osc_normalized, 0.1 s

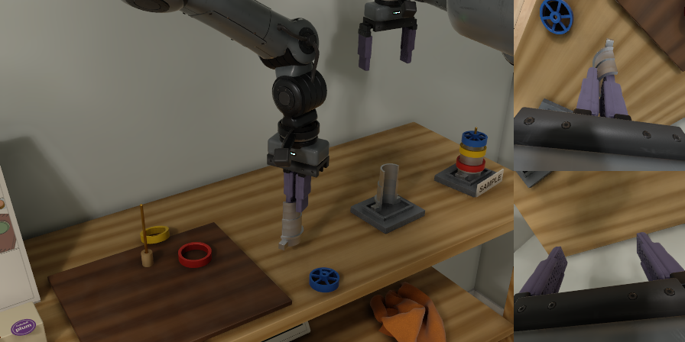R 619 -170 1070, 0 0 -100, 0 100 0, 94. L 380 161 935, 0 0 -100, 82 57 0, 9. Base. Camera -509 631 1549, 80 -35 -48, -41 -91 -1

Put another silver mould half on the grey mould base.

[0.000, 0.000, 0.000, 0.000, 0.000, 0.000, -1.00, -0.011, -0.094, 0.007, 0.015, 0.013, -0.042, 1.00, 0.000, 0.000, 0.000]
